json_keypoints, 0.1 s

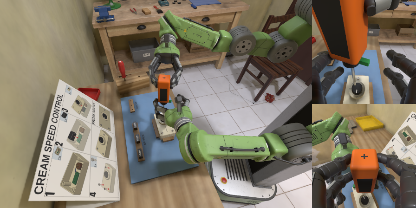R 611 67 292, 1 91 -42, 100 -1 0, 35, tips 18 -24 146, 18 26 146, -18 26 146, -18 -25 146. L 591 65 185, 32 -88 -35, -94 -34 0, 78, tips 18 46 147, 18 -48 147, -18 -45 147, -18 45 147. Base. Camera 592 468 655, 8 -64 -77, -99 -11 -2
{"right": {"points": [610.5, -42.3, 342.6, 583.9, 66.8, 292.3, 638.5, 66.4, 292.2], "thumb": [18.5, -24.2, 145.9], "index": [18.4, 26.4, 146.2], "middle": [-18.4, 26.2, 146.2], "ring": [-18.4, -24.5, 146.1]}, "left": {"points": [552.0, 170.9, 226.9, 544.8, 48.4, 185.4, 636.5, 81.8, 185.6], "thumb": [18.4, 45.9, 147.0], "index": [18.4, -47.7, 146.7], "middle": [-18.4, -45.2, 146.8], "ring": [-18.4, 45.2, 146.8]}, "base": [0.0, 0.0, 0.000]}

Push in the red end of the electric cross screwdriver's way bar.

{"right": {"points": [610.3, -42.6, 343.4, 591.2, 66.4, 293.0, 631.4, 66.1, 293.1], "thumb": [18.4, 12.4, 126.7], "index": [18.4, -23.8, 114.8], "middle": [-18.4, -24.5, 115.2], "ring": [-18.4, 24.6, 115.7]}, "left": {"points": [557.0, 171.6, 227.1, 551.0, 49.6, 185.7, 640.1, 81.9, 185.9], "thumb": [18.4, 45.8, 147.0], "index": [18.4, -44.8, 146.7], "middle": [-18.4, -46.1, 146.8], "ring": [-18.4, 46.0, 146.9]}, "base": [-0.1, 0.1, 0.000]}
